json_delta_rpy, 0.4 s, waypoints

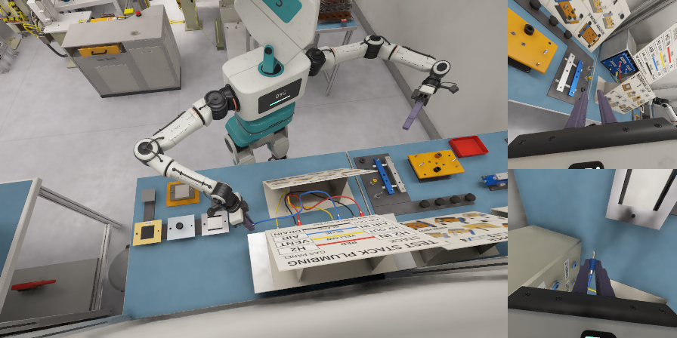R 467 -336 71, 40 21 -89, -88 37 -31, 14. L 480 477 225, 38 -70 -61, 5 -64 77, 24. Base. Camera 684 -440 1060, -40 23 -89, 52 86 -1

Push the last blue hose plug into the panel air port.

{"right": {"position": {"x": -1.4, "y": 2.7, "z": 12.1}, "rotation": {"roll": -5.7, "pitch": -0.8, "yaw": 11.3}, "grip": 0.00}, "left": {"position": {"x": -0.2, "y": 0.1, "z": 0.2}}}
